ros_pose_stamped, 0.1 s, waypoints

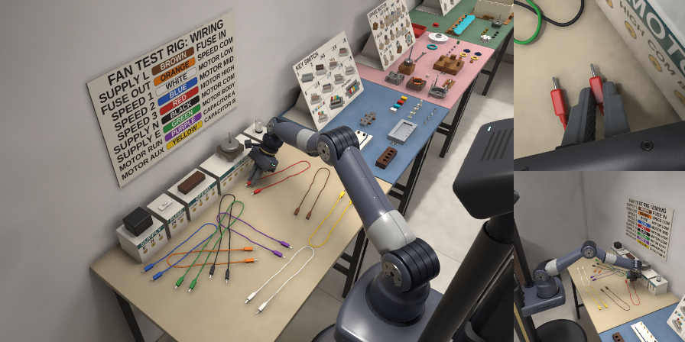R 685 -144 823, 17 47 -87, 94 -33 0, 11. Base. Camera -7 726 1906, 45 -58 -68, -79 -61 0
pose: {position: {x: 0.6850, y: -0.1443, z: 0.8234}, orientation: {x: -0.788, y: -0.558, z: -0.212, w: 0.150}}
gripper: {position: 0.0108}
base: {forward: 0.0000, left: 0.0000, turn_left: 0.000}

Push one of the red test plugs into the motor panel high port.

pose: {position: {x: 0.6851, y: -0.1389, z: 0.8634}, orientation: {x: -0.788, y: -0.558, z: -0.212, w: 0.150}}
gripper: {position: 0.0002}
base: {forward: 0.0000, left: 0.0004, turn_left: 0.001}
